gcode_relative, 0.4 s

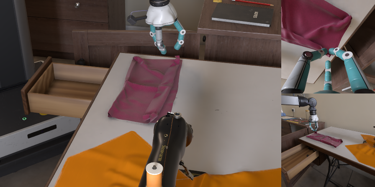R 881 233 823, 5 11 -99, -64 76 5, 24, tips 0 -11 147, 9 5 147, -34 19 147. Camera 1883 -502 1458, -71 46 -54, 54 84 0

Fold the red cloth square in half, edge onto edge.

G91 G1 X0.1 Y0.1 Z-4.3 A0.0 B0.0 C0.0 S12.3
M100 (middle) 12.0 -7.1 0.1
